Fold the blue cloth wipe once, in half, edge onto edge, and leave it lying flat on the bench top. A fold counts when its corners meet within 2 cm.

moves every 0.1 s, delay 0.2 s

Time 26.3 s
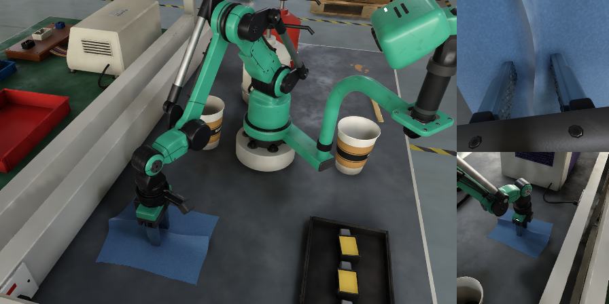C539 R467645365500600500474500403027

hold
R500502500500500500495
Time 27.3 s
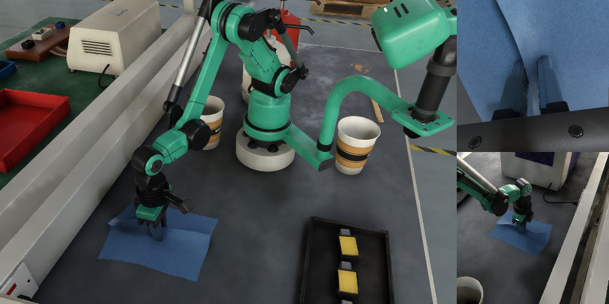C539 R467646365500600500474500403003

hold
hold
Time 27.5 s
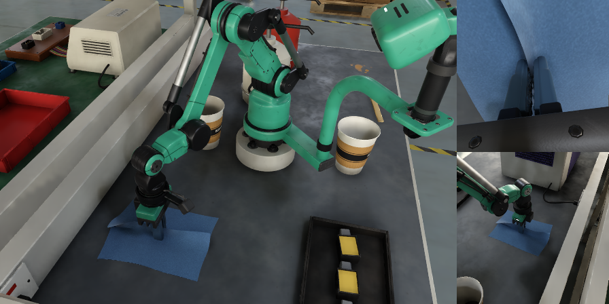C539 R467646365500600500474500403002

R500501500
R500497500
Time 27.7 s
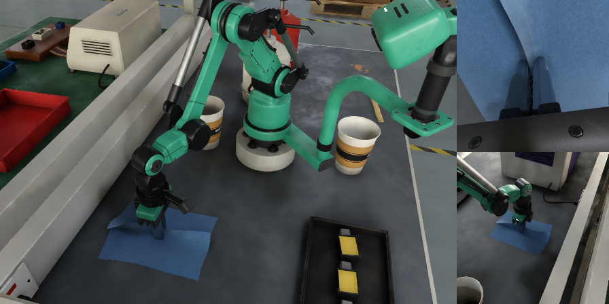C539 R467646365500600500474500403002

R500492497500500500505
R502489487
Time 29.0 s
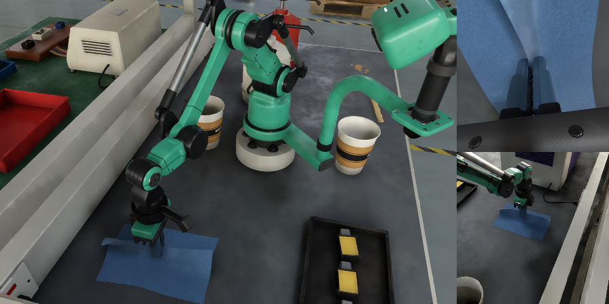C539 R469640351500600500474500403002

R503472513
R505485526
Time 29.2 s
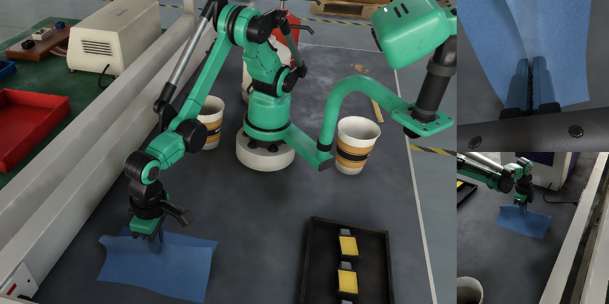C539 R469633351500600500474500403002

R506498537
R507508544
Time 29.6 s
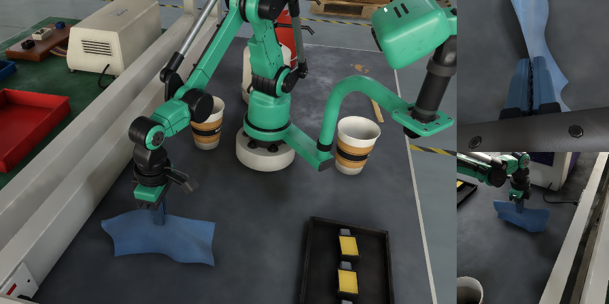C539 R471629366500600500474500403002

R508519542496500501500
R505520531493500502500
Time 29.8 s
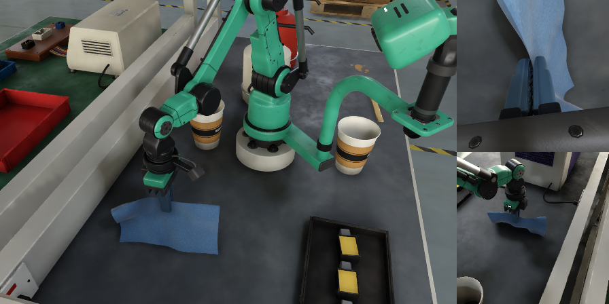C539 R473631374500600499474499403002

R503520521492500502500
R501516511492500502500
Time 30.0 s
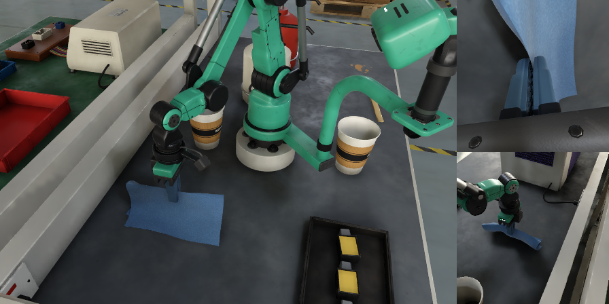C539 R475636382499600495474495403002

R500512505493500502500
R500507502495500501500
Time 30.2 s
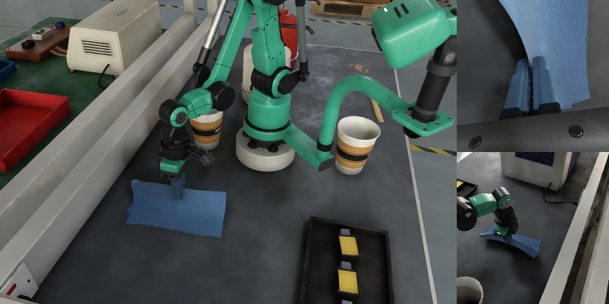C539 R475640386497599489474489404002

hold
R500501500
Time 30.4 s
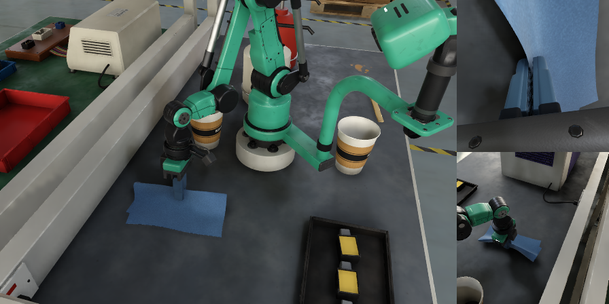C539 R475642386496599484475483405002

hold
hold
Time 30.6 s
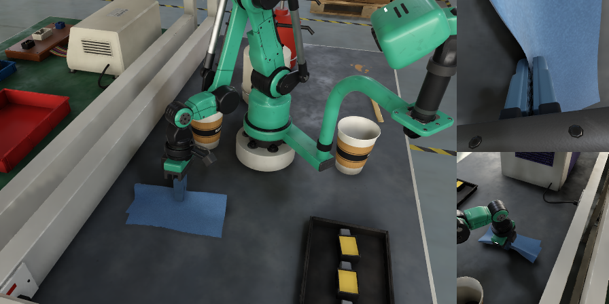C539 R475642386496599483475483405002

R500500500500500500520
hold
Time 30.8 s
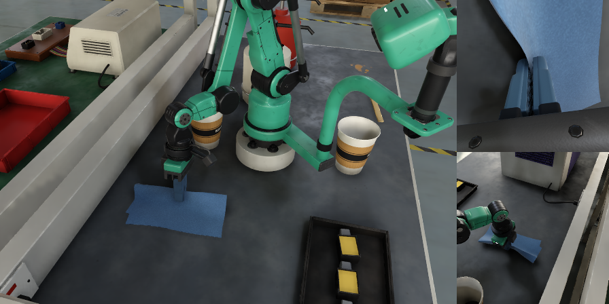C539 R475642386496599483475483405002

hold
hold
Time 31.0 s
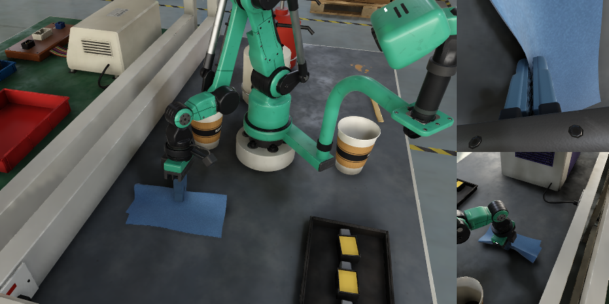C539 R475642386496599483475483405002

R500497501
R501486503503500499500
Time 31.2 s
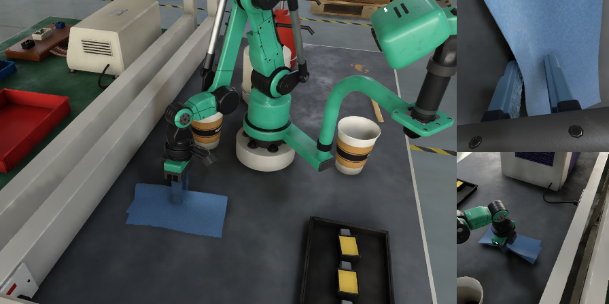C539 R475642386496599483475483405022

R497477505506500499478
R482481505507500498500
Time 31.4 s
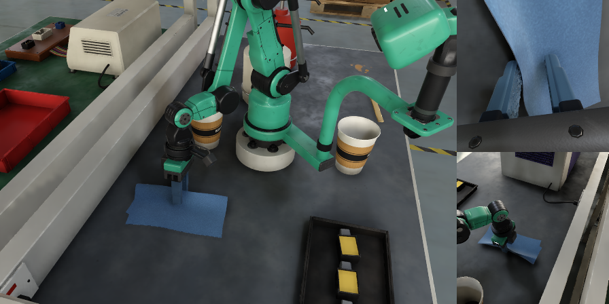C539 R475641387496599484475483405022

R466490504508500498500
R458494504508500498500
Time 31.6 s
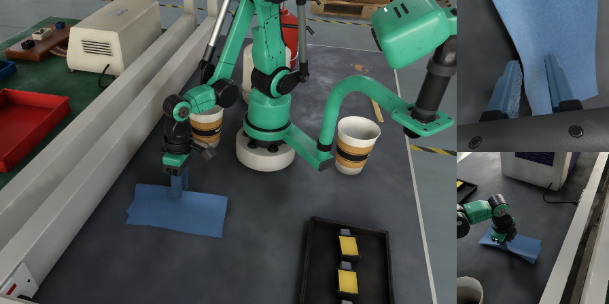C539 R474636388497599489474489404022

R462497504507500499500
R474511504
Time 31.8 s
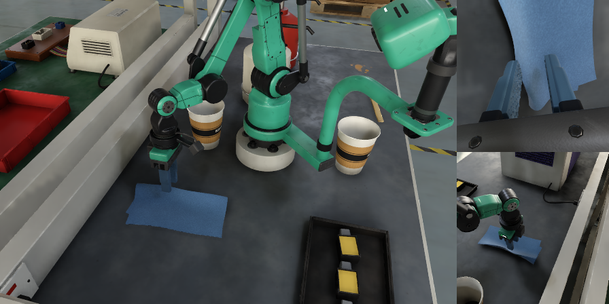C539 R466634389499600495474495404014

R489523505501500500500
R498522509
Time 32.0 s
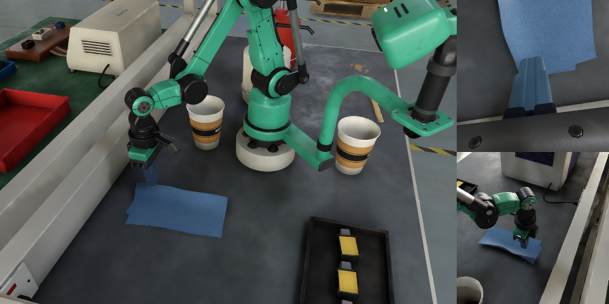C539 R458634390500600499474500403000

R502516512
R503513513
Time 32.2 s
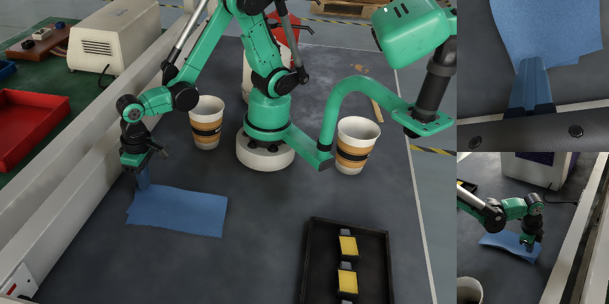C539 R456640391500600500474500403000

R503511511
R502506507
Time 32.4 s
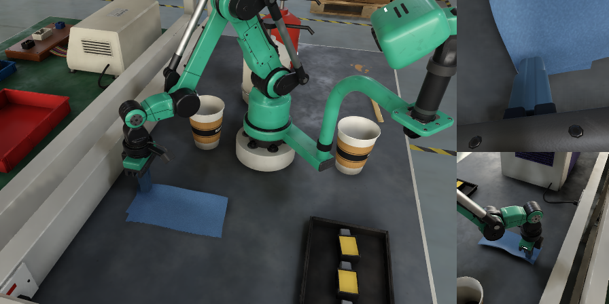C539 R457643394500600500474500403000

hold
hold
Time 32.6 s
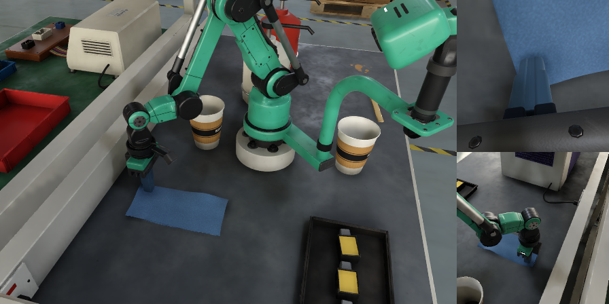C539 R457645396500600500474500403000

R500498499
R500487500
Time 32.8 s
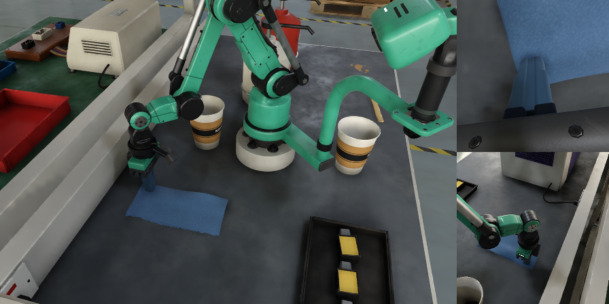C539 R457645396500600500474500403000

R501474499500500500540
R504460496500500500540
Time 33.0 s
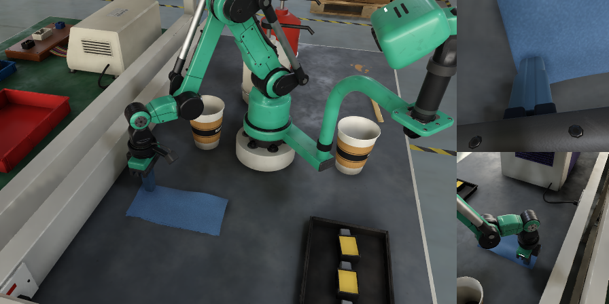C539 R457644396500600500474500403000

R507452492500500500540
R511451489500500500540
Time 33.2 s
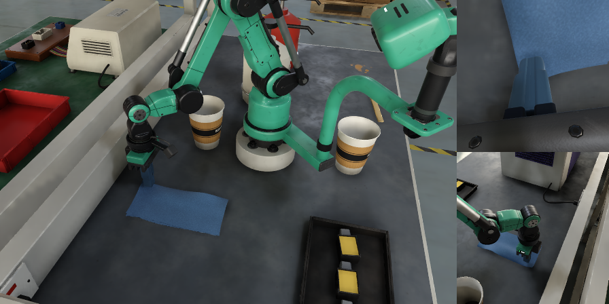C539 R458635396500600500474500403000

R512458489500500500540
R508474492500500500538
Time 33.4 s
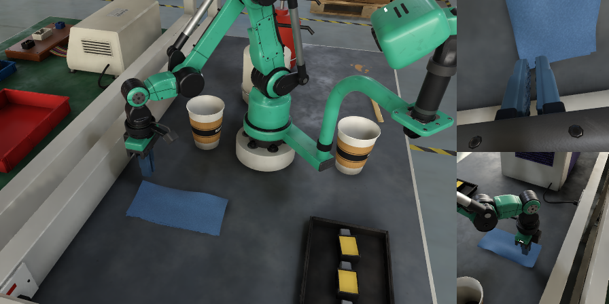C539 R460624393500600500474500403038

R503491497
hold
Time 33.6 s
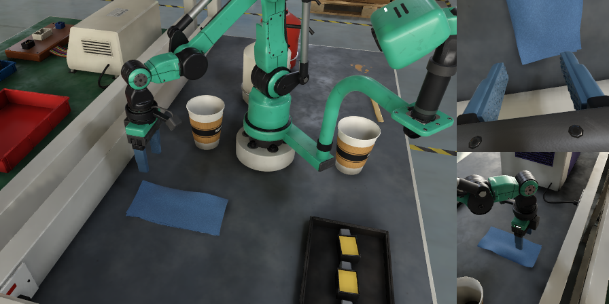C539 R462618392500600500474500403076

hold
hold
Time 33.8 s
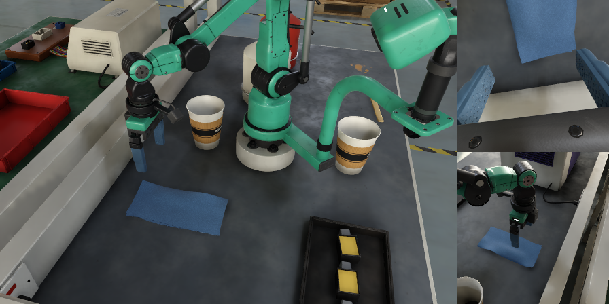C539 R462618391500600500474500403076

hold
hold
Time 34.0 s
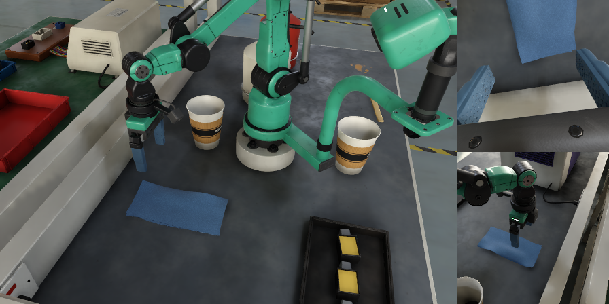C539 R462618391500600500474500403076

hold
hold
hold
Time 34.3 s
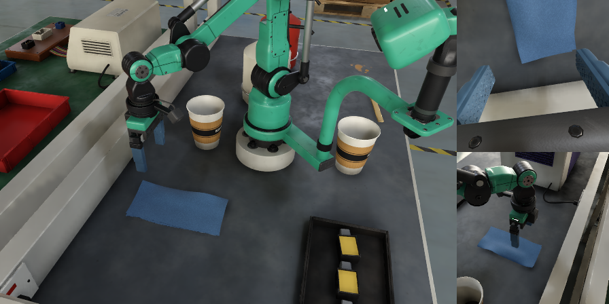C539 R462618391500600500474500403076

hold
hold
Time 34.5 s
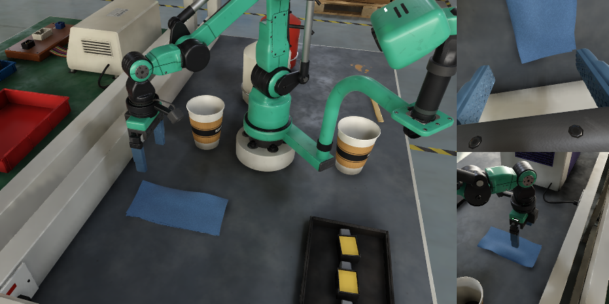C539 R462618391500600500474500403076

hold
hold
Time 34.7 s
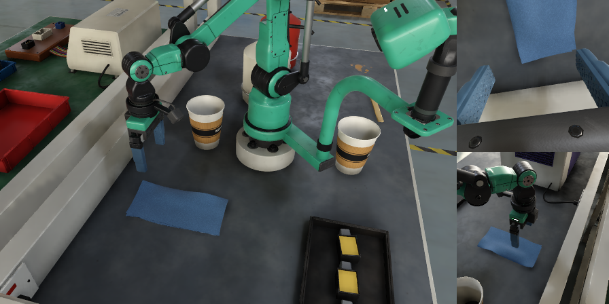C539 R462618391500600500474500403076

hold
hold
hold
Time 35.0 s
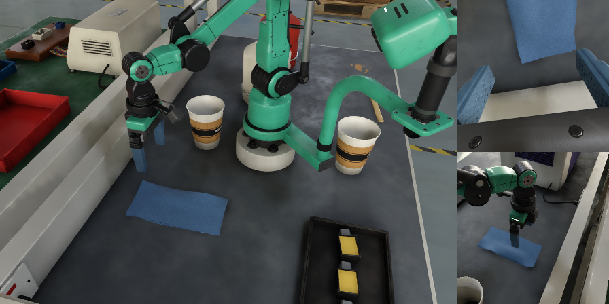C539 R462618391500600500474500403076

hold
hold
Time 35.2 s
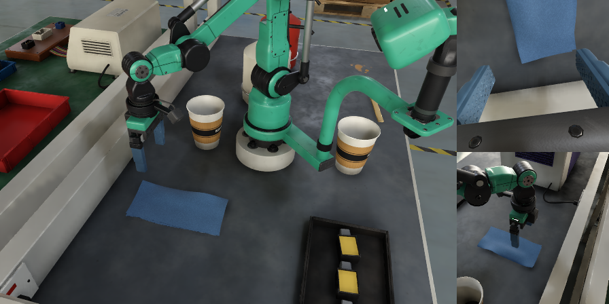C539 R462618391500600500474500403076

done
